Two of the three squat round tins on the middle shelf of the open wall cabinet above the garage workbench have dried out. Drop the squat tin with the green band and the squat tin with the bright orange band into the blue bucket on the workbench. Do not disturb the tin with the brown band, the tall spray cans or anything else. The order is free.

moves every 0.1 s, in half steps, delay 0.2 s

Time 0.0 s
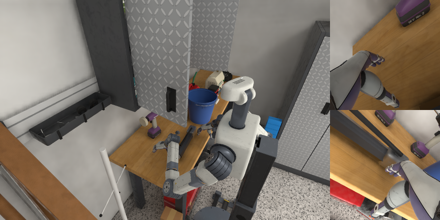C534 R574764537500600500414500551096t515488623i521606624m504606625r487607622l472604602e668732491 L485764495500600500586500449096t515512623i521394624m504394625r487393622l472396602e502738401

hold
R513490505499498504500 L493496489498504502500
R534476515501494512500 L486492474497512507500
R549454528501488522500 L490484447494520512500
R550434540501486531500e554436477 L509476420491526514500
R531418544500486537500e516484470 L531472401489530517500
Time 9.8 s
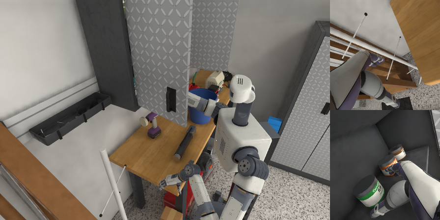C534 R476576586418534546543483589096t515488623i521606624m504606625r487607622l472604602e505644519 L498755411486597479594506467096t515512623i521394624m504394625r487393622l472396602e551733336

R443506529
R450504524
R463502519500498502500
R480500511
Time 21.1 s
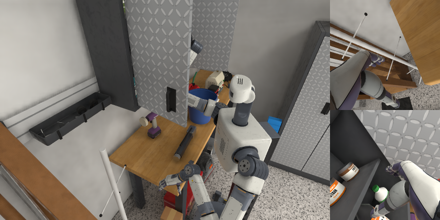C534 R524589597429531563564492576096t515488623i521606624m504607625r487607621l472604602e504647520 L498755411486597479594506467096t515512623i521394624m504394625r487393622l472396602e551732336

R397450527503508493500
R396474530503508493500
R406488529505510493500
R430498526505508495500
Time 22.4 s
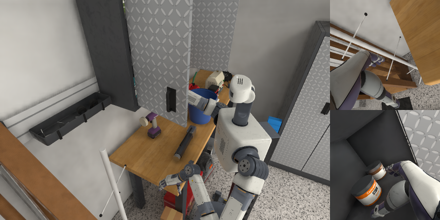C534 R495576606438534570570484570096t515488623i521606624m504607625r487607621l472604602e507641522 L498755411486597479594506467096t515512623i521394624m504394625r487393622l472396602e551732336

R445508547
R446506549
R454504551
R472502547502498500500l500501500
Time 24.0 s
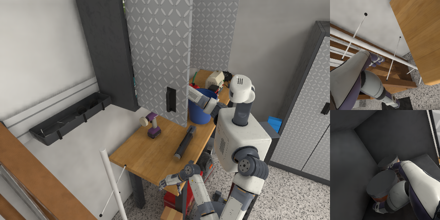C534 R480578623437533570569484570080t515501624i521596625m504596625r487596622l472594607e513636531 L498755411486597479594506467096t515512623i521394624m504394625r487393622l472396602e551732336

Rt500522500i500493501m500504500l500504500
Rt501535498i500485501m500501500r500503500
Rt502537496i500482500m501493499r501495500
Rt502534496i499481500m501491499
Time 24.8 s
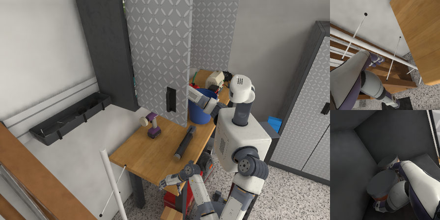C534 R480578623437533570569484570072t515504624i521592625m504591625r487590622l473588610e513636531 L498755411486597479594506467096t515512623i521394624m504394625r487393622l472396602e551732336

R500486500
R500482498
R500482498
hold
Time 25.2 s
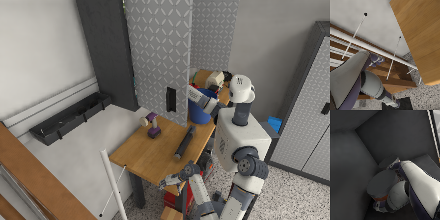C534 R480577623437534570569484570073t515504624i521592625m504591625r487589622l473588610e514635531 L498755411486597479594506467096t515512623i521394624m504394625r487393622l472396602e551732336

R502494498
hold
hold
R522492489t501534495r501493500
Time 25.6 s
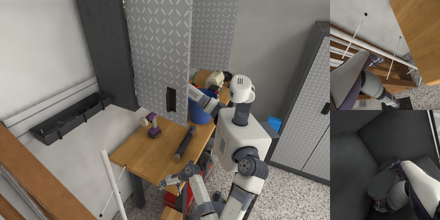C534 R480575623437533570569483570072t515504624i521591625m504591625r487590622l473588610e515633531 L498755411486597479594506467096t515512623i521394624m504394625r487393622l472396602e551732336

R547486479502498502500
R572482463505498503500
R586480452507498505500
R596478443505496505500
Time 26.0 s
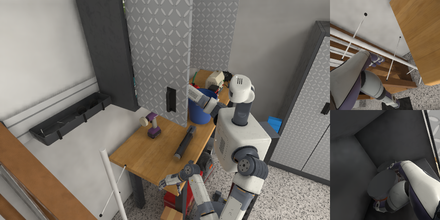C534 R483574622437533570569484570072t515504624i521591625m504591625r487590622l473588610e514634530 L497755411486597479594506467096t515512623i521394624m504394625r487393622l472396602e551732336

R602480442503496505500
R606486443501496506500
R611494446501496504500
R610512451499496504500
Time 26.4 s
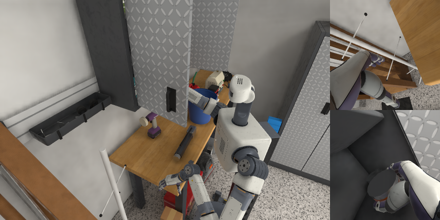C534 R502570611434528569568483571072t515504624i521591625m504591625r487590622l473588610e511637526 L498755411486597479594506467096t515512623i521394624m504394625r487393622l472396602e551732336

R609534455
R594562464496498501500
R580584474494498499500
R560602486492498500500e483546508
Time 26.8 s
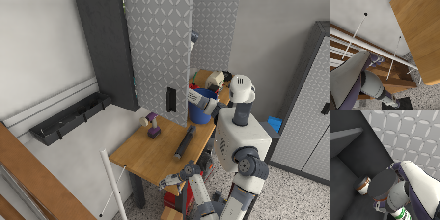C534 R523573601431526568567485573072t515504624i521591625m504591625r487590622l473588610e509636523 L498755411486597479594506467096t515512623i521394624m504394625r487393622l472396602e551732336

R547612498489500498500
R538616506487502499500
R533616509487502497500
R528616508487502497500
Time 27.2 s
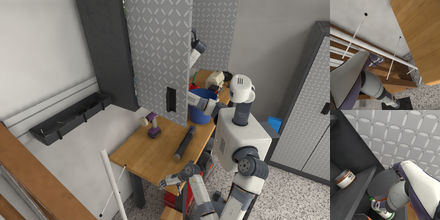C534 R534592599431529566566489574072t515504624i521591625m504591625r487590622l473588610e506644523 L498755411486597479594506467096t515512623i521394624m504394625r487393622l472396602e551732336

R524614507485500497500
R525616509483500498500
R527618510483502496500e496554509
R531616511481502496500e499552515
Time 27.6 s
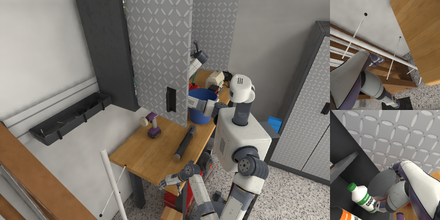C534 R539615601431535564566495575072t515504624i521591625m504591625r487590622l473588610e503655524 L498755411486597479594506467096t515512623i521394624m504394625r487393622l472396602e551732336

R536614512480502494500
R538612516476502495500
R539612520476502495500
R539612520476502495500t500534496
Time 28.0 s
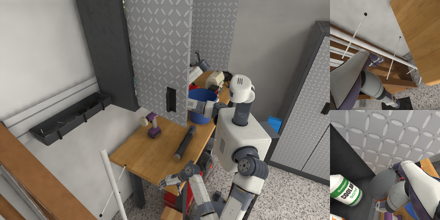C534 R545637603433544560567502574072t515504624i521591625m504591625r487590622l473588610e503665526 L498755411486597479594506467096t515512623i521394624m504394625r487393622l472396602e551732336

R539612518476502495500
R537610520474502494500
R534608525474502494500
R535610529474502494500e515530529
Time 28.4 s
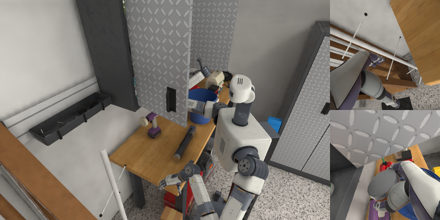C534 R553659606435555553568511572072t514504624i521591625m504591625r487590622l473588610e504670529 L498755411486597479594506467096t515512623i521394624m504394625r487393622l472396602e551732336

R537612528474502494500
R538614524474500494500
R539612520474500494500
R539612520474500494500
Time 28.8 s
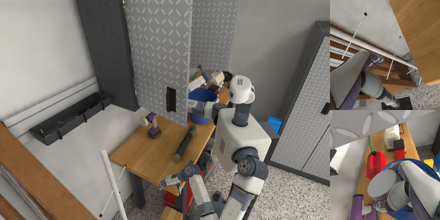C534 R559680611438565543569521569072t514504624i521591625m504591625r487591622l473588610e507675534 L498755411486597479594506467096t515512623i521394624m504394625r487393622l472396602e551733336

R538614522474500492500
R534616523476500493500t503534496
R530616522476500493500
R527614519476500493500
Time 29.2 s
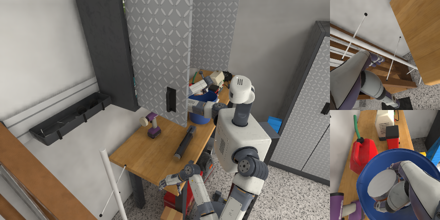C534 R566702615440574531570529565072t514504624i521591625m504591625r487591622l473588610e511679540 L498755411486597479594506467096t515512623i521394624m504394625r487393622l472396602e551733336

R524606517476500493500e524530523
R522594516478500495500
R519578512483500496500
R514562509487500497500
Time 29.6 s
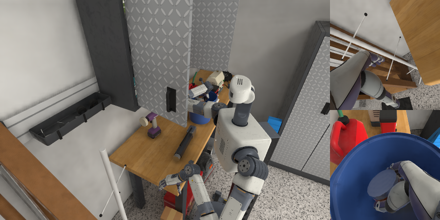C534 R571724618443580519571537560072t515504624i521591625m504591625r487590622l473588610e515683546 L498755411486597479594506467096t515512623i521394624m504394625r487393622l472396602e551733336

R511548504491500498500
R504526501
R502510500
hold
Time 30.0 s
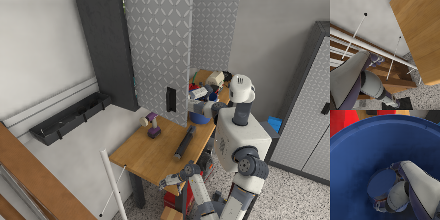C534 R574736620444582512571541558072t515504624i521591625m504591625r487590622l473588610e519687549 L498755411486597479594506467096t515512623i521394624m504394625r487393622l472396602e551732336

hold
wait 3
R502496500
hold
hold
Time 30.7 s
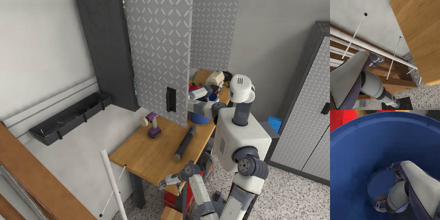C534 R574737620444582512571540557072t515504624i521591625m504591625r487590622l473588610e519687549 L498755411486597479594506467096t515512623i521394624m504394625r487393622l472396602e551732336

R502498498
hold
hold
R500500500t501517500i500492501m500496500r500496500l500501500
R498498500t501500500i500499500m500499500r500499500l500501500
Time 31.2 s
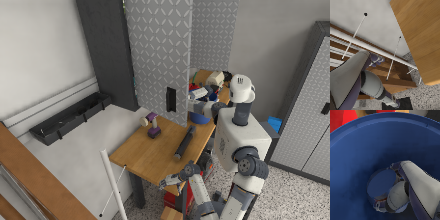C534 R574736620444582512571540557072t515504624i521591625m504591625r487590622l473588610e519687549 L498755411486597479594506467096t515512623i521394624m504394625r487393622l472396602e551732336

Rt500498500i500502500m500502500r500502500l500502499
R500490500t500497500i500504500m500504500r500505500l500504499
R497468495502502500500t500489500i500510500m500511500r500510500l500508497
R493440485504502501500t501485498i500513498m500514499r501513500l499513495
R488412474511504502500t500488498i500509499r501509500l500510496
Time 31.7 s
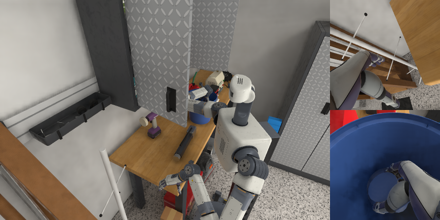C534 R574736620444582512571540557081t515500624i521595625m503595625r487594622l473589609e519687549 L498755411486597479594506467096t515512623i521394624m504394625r487393622l472396602e551732336

R488394466515504503500t500495499m500505500r500506500l499508496
R489382461519506504500l499506497
R489380461522506505500t500502500
R488380464524506505500e480482476
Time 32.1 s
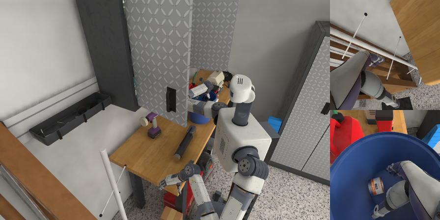C534 R573722616444581518573537558096t515486622i521606624m503607625r488605622l473600604e516684546 L498755411486597479594506467096t515512623i521394624m504394625r487393622l472396602e551732336

R487384468524504505500e483484481
R489394470521502503500t500501501
R492410473517500502500
R495428479513498501500
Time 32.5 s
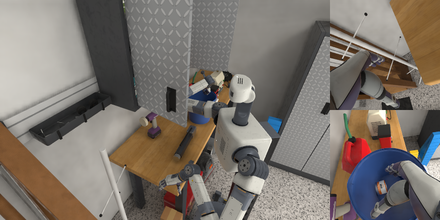C534 R570696609443575534574529560096t515488622i521606624m503607625r487607622l472604602e511680541 L498755411486597479594506467096t515512623i521394624m504394625r487393622l472396602e551732336

R497450486511498502500t500499500
R499474494
R498490498
hold
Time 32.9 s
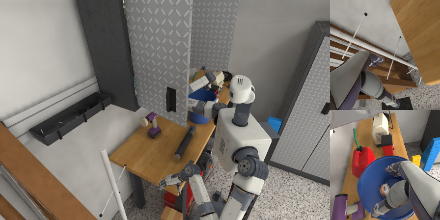C534 R569684606442571540574524563096t515488623i521606624m503607625r487607622l472604602e510676540 L498755411486597479594506467096t515512623i521394624m504394625r487393622l472396602e551733336

hold
hold
hold
hold
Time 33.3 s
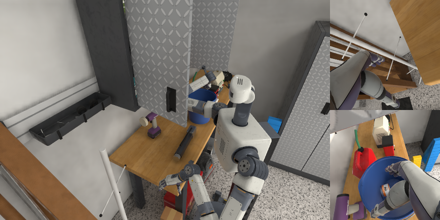C534 R569683606442571540573524563096t515488623i521606624m503607625r487607622l472604602e510676540 L498755411486597479594506467096t515512623i521394624m504394625r487393622l472396602e551733336

hold
hold
hold
hold
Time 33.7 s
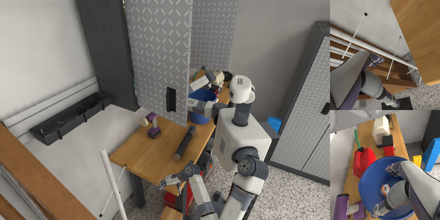C534 R569683606442571540573525563096t515488623i521606624m503607625r487607622l472604602e510676540 L498755411486597479594506467096t515512623i521394624m504394625r487393622l472396602e551733336

hold
hold
hold
hold
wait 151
done
